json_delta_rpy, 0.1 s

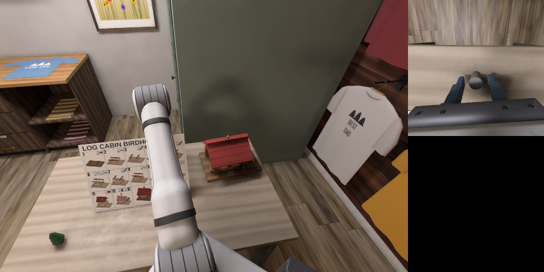R 533 -427 33, 0 0 -100, -69 -72 0, 45. Base. Head -59 42. Camera -33 78 793, 38 -64 -67, -86 -51 0

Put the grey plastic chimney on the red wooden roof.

{"arm": {"grip": 0.13}}
